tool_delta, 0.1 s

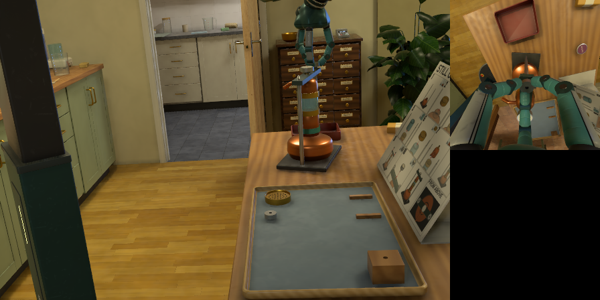R 229 222 1448, -1 100 0, 63 1 -78, 19, tips 0 -15 152, 18 10 152, -16 9 152. Base. Camera 484, -3 30 95, 100 9 0

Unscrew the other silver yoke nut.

R502500500500500500486t500501499i497498499m503498499 B500500500
